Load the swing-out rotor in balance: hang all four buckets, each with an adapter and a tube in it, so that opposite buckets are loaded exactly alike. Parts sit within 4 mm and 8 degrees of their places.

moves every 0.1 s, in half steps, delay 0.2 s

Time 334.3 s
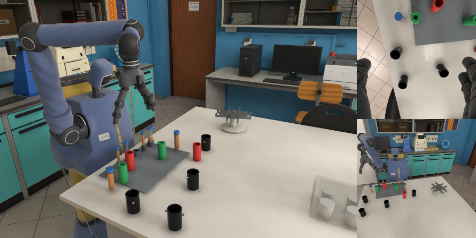C523 R456599504500600500563500578152t500408677i515590678m485590678e351529543

R499498504
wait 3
Re497496483
hold
Re492492476
R501500503e492492476
Re492488473
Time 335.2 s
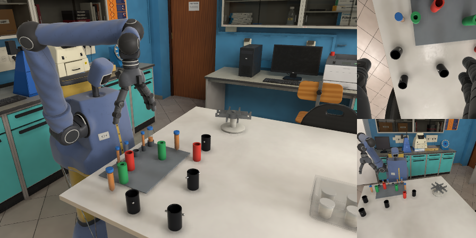C523 R456599504500600500563500578152t500408677i515590678m485590678e350528541

Re492490473
Re491488470
Re490486469
Re491486467
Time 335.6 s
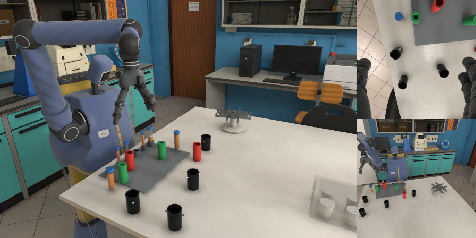C523 R456599504500600500563500578152t500408677i515590678m485590678e348525536

Re490486464
Re490484464
Re490482464
Re491480463
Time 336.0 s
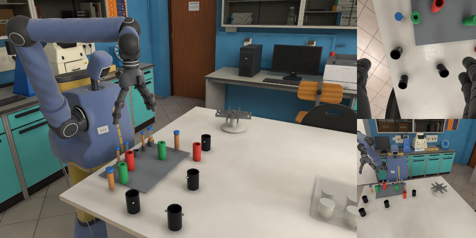C523 R456599504500600500563500578152t500408677i515590678m485590678e346521531

Re491480463
Re491480463
Re493480464
Re495478465
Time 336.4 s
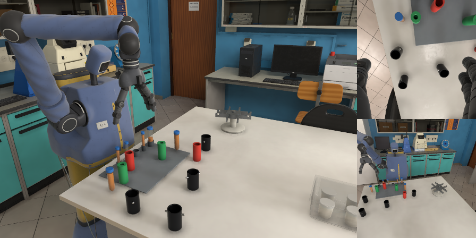C523 R456599504500600500563500578152t500408677i515590678m485590678e344516524

Re495478465
Re495478465
Re497478464
Re497478464
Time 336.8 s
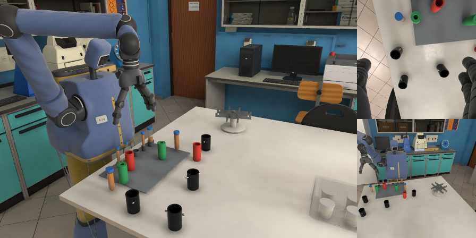C523 R456599504500600500563500578152t500408677i515590678m485590678e344511518

Re498478467
R499498504e500478468
Re500478468
Re500478471
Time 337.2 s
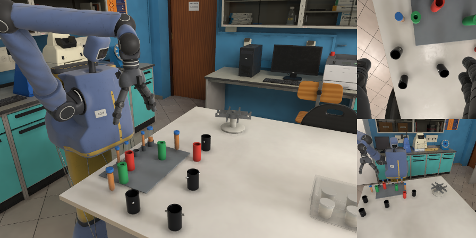C523 R456599504500600500563500578152t500408677i515590678m485590678e343506512

Re502478472
Re502478472
Re502478472
Re502478472
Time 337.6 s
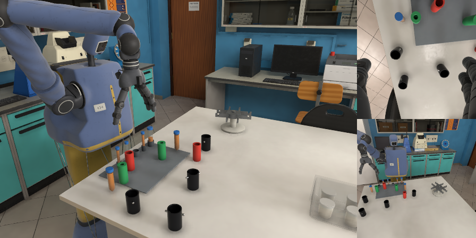C523 R456599504500600500563500578152t500408677i515590678m485590678e344500507

Re503478473
Re505478474
Re505478474
Re505478474
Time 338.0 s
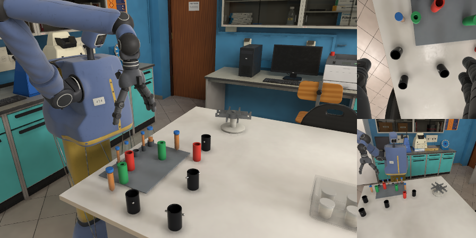C523 R456599504500600500563500578152t500408677i515590678m485590678e345495503

Re504478476
Re506478477
R499496504e507478478
Re507478478
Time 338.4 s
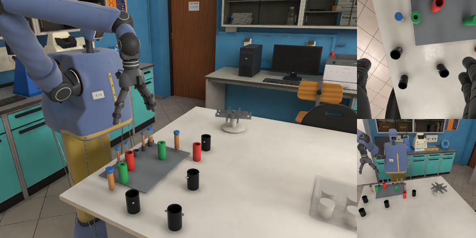C523 R456599504500600500563500578152t500408677i515590678m485590678e346489499

Re507478478
Re507478478
Re507478478
Re508482481
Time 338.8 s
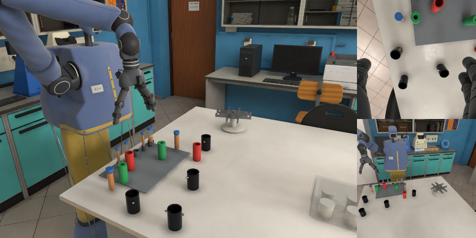C523 R456599504500600500563500578152t500408677i515590678m485590678e348484495

Re507486483
Re506488484
Re504488486
Re503490488
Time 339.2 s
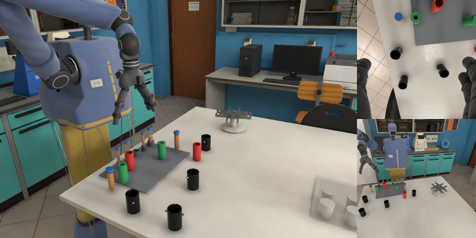C523 R456599504500600500563500578152t500408677i515590678m485590678e350479493

R498496503e503492488
Re504494491
Re504496491
hold
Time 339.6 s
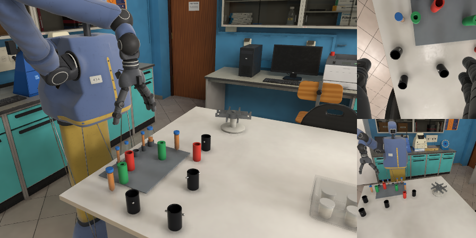C523 R456599504500600500563500578152t500408677i515590678m485590678e351477491

Re502498494
R499494504
hold
hold
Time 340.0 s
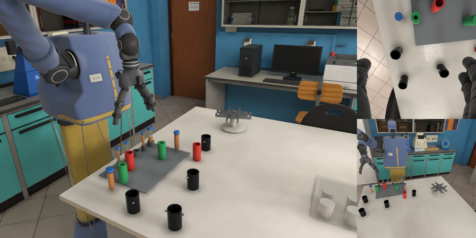C523 R456599504500600500563500578152t500408677i515590678m485590678e351476490

hold
R506506494500494500500t500502500i500498500m500498500e507522478
R514516483500488500500t500511500i500489500m500489500e515546460
R529536464500484500500t500512500i500488500m500488500e527572441
R539554449500480500500t500511499i500489499m500489499e540568452
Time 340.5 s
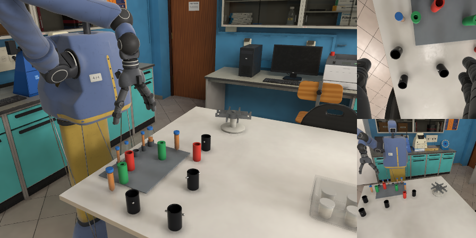C523 R456600503500600500561500579152t500410677i515589678m485589678e353480487

R551568435498478499500t500508499i500490499m500490499
R560574429498476499500t500506500i500489500m500489500
R561578423498474499500t500506500i500488500m500488500e569546484
R558582421498474499500t500506500i500488500m500488500e569546486
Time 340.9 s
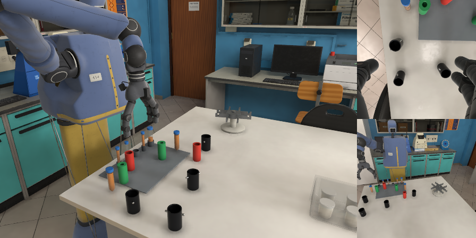C523 R465612491500600501549499587127t500424676i515573678m485573678e363492479

R556584420497474498500t500507500i500488500m500488500e568550488
R556586420497474498500t500508500i500488500m500488500e568556488
R554586423497474498500t500508500i500489500m500489500e570560489
R553588425497474498500t500509500i500495500m500495500e572562490
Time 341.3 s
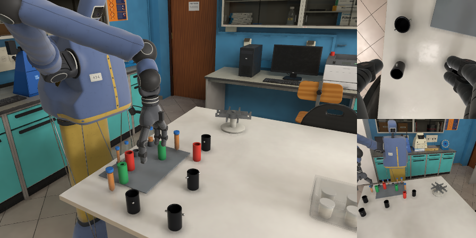C523 R478630474499600501531499595105t500432677i515559678m485559678e378501478

R551590431498476496500t500509500i500496500m500496500e569566494
R548588436498480496500t500510500e567572494
R540578447497482498500t500498500i500499500m500499500e551582486
R530564460497484498500t500504500i500493500m500493500e533588476
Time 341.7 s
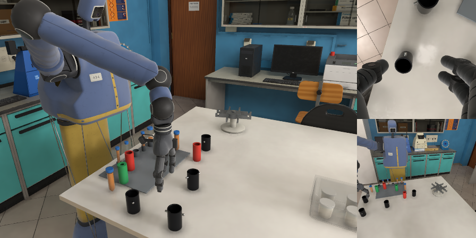C523 R489650458499600501514499599086t500442677i515551678m485551678e393514477

R517546475i500499500m500499500e514574478
R508528488e506550484
R503510499t500501500i500501500m500501500e503528492
Rt500503500i500501500m500501500
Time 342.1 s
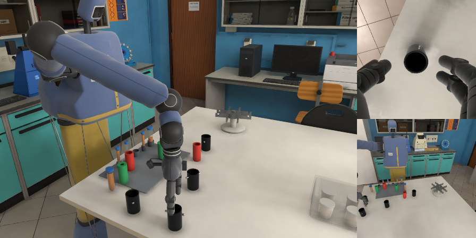C523 R494663450499600501505499600078t500446677i515547678m485547678e397528473

hold
Ri500501500
Rt500501500
hold
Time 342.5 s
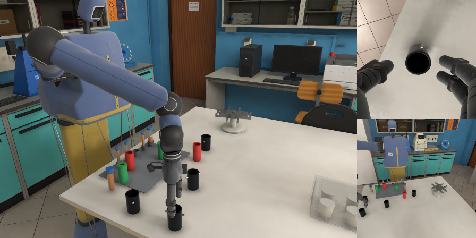C523 R495664450500600500505500600077t500449677i515548678m485548678e397528472

R499494504
R498494506
hold
R499496504
hold
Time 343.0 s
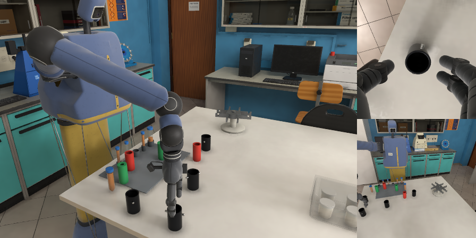C523 R494663450500600500505500600077t500449677i515549678m485548678e397528472

hold
R501502503500514500500e501528491
R501508506500526500500e495550482
R501514506500534500500e493562478
R502514504500532500500e496560481
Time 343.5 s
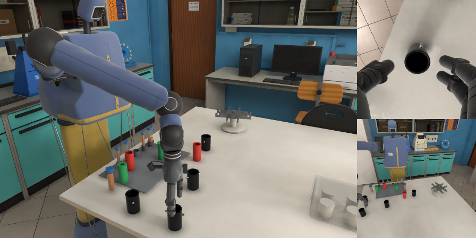C523 R495664450500600500515500599077t500449677i515549678m485548678e396532471

R501520503500520500500e502548489
R499526502t500504500i500496500m500496500
R498522503i500497500m500497500
R499512504t500510498i500492499m500492499
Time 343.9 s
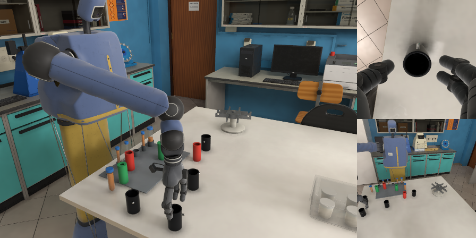C523 R495669450500600501529499596076t500450677i515548678m485548678e395541468

R498506503t500506500i500494500m500494500
Rt500512500i500488500m500488500
Rt500511501i500489501m500489501
R501496503t500511500i500488500m500489500
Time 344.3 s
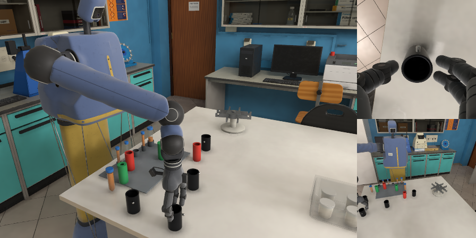C523 R495672450500600501529499596058t500459676i515540678m485540678e395542468

Rt500507498i500495499m500495499
Rt500516495i500489497m500488497
Rt500525491i500483494m500481494
R501494503t500524492
R501482503t500525492i500480495m500479494
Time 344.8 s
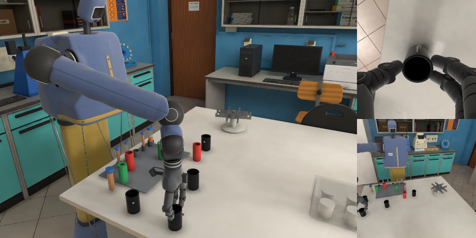C523 R495672450500600501529499596045t500466676i515533678m485534678e395542468

R501466503i500481495
R501436503
R499410504
R501386506e495444511
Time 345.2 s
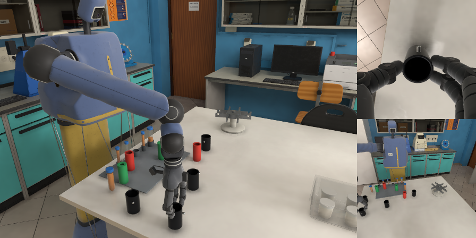C523 R495668450500600500529500596044t500467676i515533678m485534678e394539468

R500380507e497440515
R503390507e502446518
R502414504
R502438501
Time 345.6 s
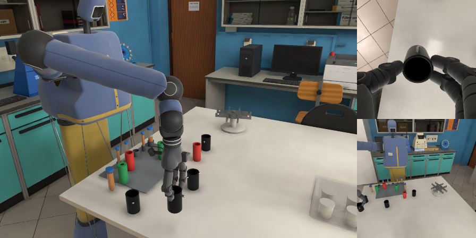C523 R495645450501600500529500596044t500467676i515533678m485534678e390526470

R500462500
R499480502
hold
hold
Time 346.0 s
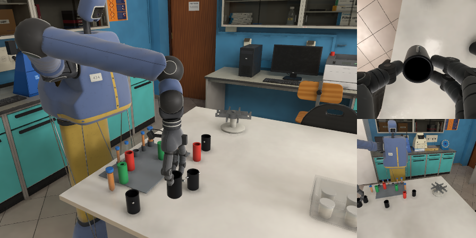C523 R496635450500600501529499596044t500467676i515533678m485534678e390522472

hold
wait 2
B499505499
B497512497
B494521495
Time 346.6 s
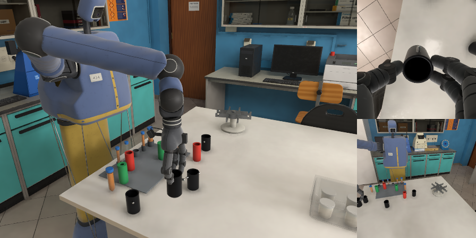C523 R495634450500600501529499596044t500467676i515533678m485534678e391522472

B492530494
B491540492
B489547490
B487554489
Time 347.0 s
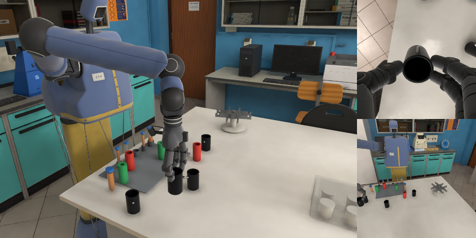C523 R497634458500600501531499595044t500467676i515533678m485534678e393521483

B485559488
B484564487
B484568486
B484571485
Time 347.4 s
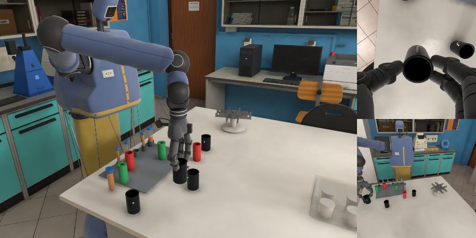C523 R501634475500600501534499594044t500467676i515533678m485534678e398522504

B483571485
B483570486
B483569486
B484566486
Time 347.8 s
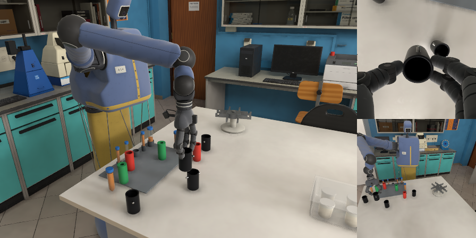C523 R506634496500600500538500593044t500467676i515533678m485534678e405522530

B485562487
B486557489
B487551490
B490543491
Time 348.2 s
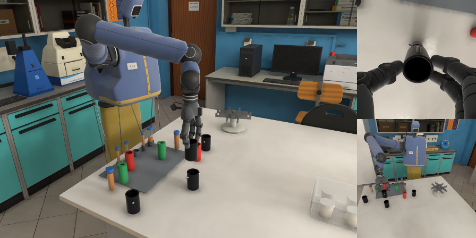C523 R512634515500600500541500591044t500467676i515533678m485534678e412522553

B492535492
B494526494
B496517497
hold
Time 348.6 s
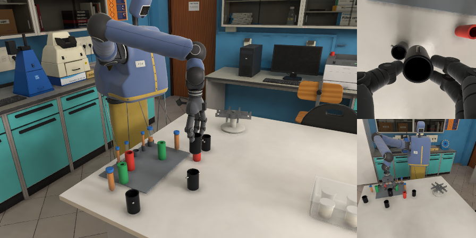C523 R516634527500600500544500590044t500467676i515533678m485534678e416522565

hold
hold
hold
hold
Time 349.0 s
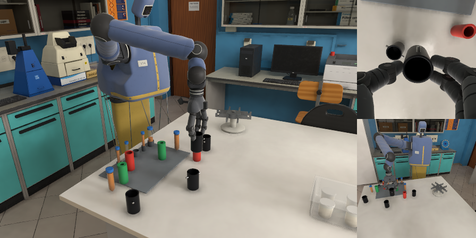C523 R517634529500600501544499590044t500467676i515533678m485534678e417522567

R507488519500498500500
R512482529
R525480556500496500500
R538480581500496500500
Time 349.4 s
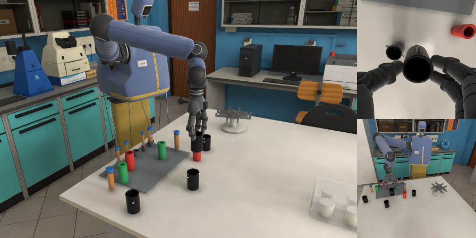C523 R518634531500600501543499590044t500467676i515533678m485534678e417521567

R551484604500494500500e537492513
R559484614500494500500e547490517
R565486623500494500500e553494518
R563488624503494499500e557496519
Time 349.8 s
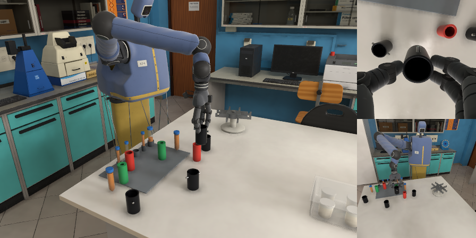C523 R526631548500600500540500592044t500467676i515533678m485534678e423518570

R562492623503492499500e560488526
R560496622503492499500e566472537
R559498624500494500500e568478538
R559496624501494498500e566492535
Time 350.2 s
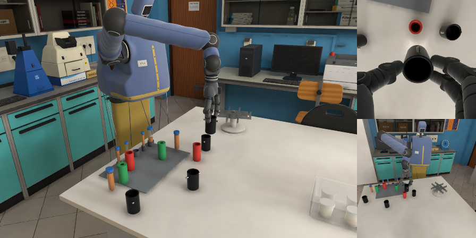C523 R539629573500600501536499593044t500467676i515533678m485534678e435514576

R559500624503492499500e568506531
R558500621503492499500e571508533
R561502621501494498500e575510538
R562502619501494498500e578512542
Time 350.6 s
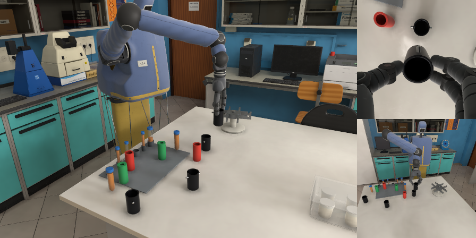C523 R552630598500600501531499595044t500467676i515533678m485534678e449512584

R560506619500494500500e578514545
R558506618501494498500e577514547
R556516617503494499500e576520548
R555520612503494499500e575524550
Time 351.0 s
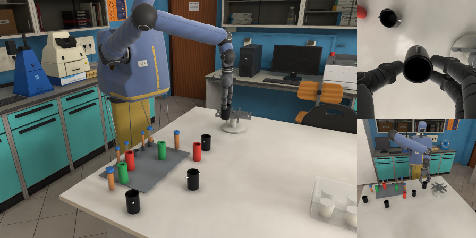C523 R564631622500600501527499596044t500467676i515533678m485534678e465513594

R548524597e568526546
R538524576499496497500
R521524548
R509522523
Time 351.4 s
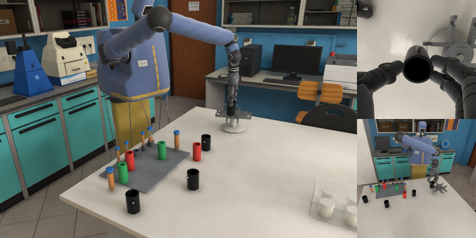C523 R575636644500600502524498597044t500467676i515533678m485534678e479517604

hold
R499500502
hold
hold
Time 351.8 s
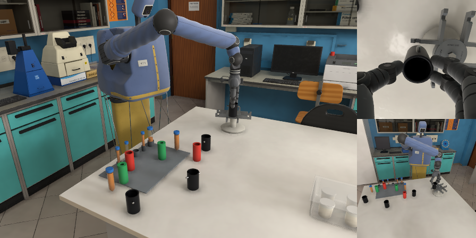C523 R577640648501600502522498597044t500467676i515533678m485534678e481520605

hold
hold
R499502504500502500500
R498508506498504499500
R498516506497504501500
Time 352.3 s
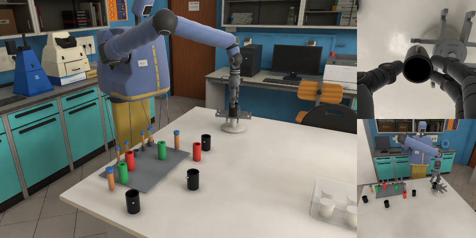C523 R577640648501600502522498597044t500467676i515533678m485534678e481520605

R499524504
R499534504
R499542504
R498546503
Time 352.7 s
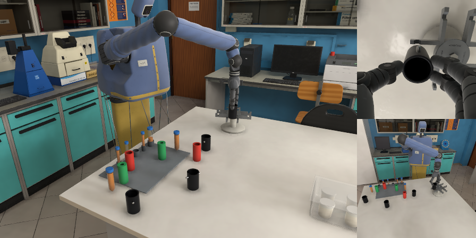C523 R577645648501600501525499597044t500467676i515533678m485534678e482523605

R496548502e509532497
R496544502e508530496
R499536502e508528496
R501528503e507524497
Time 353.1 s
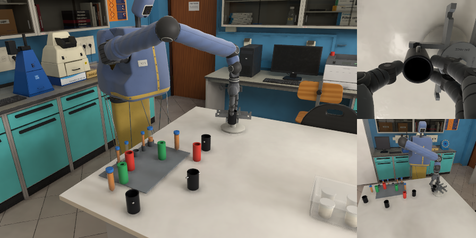C523 R576655648500600501525499597044t500467676i515533678m485534678e484529604

R501522503e507518500
hold
hold
hold
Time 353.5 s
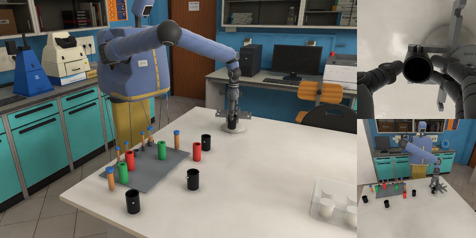C523 R576661648500600501525499597044t500467676i515533678m485534678e485532603

hold
hold
R501498503
R501498506
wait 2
R501498503t500519495i500486497m500483496
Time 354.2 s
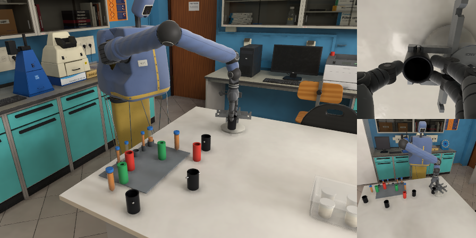C523 R577661648501600501525499597044t500467676i515532678m485533678e485533604

Rt500506499i500495499m500494499
Rt500499500i500501500m500501500
Rt500498500i500502500m500502500
Rt500497500i500503500m500503500
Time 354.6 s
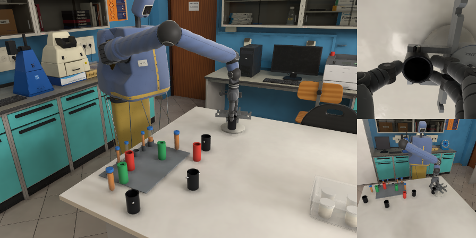C523 R577661648501600501525499597047t500465677i515534678m485535678e485533604

Rt500497500i500504500m500504500
Rt500495500i500505500m500504500
hold
Rt500498500i500502500
hold
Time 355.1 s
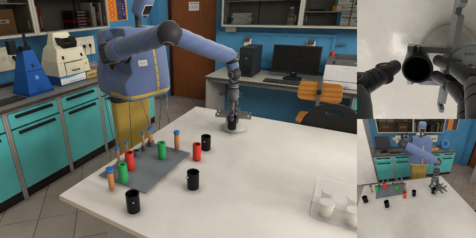C523 R577661648501600501525499597057t500460677i515539678m485539678e485533604

R499494504
R499482504
R497466498500498500500
R482448476500492500500
R463440451500482500500t500496500i500504500m500504500
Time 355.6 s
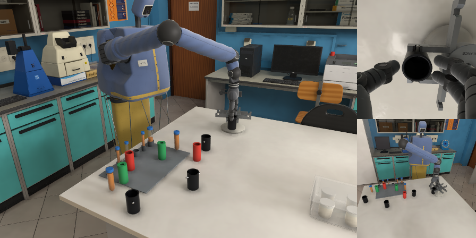C523 R577658648501600501524499597058t500459677i515539678m485540678e484531603

R441450419500476500500t500490500i500510500m500509500e429454455
R425466397500472500500m500509500e416460446
R419480388502470501500e409470442
R418486389501468503500
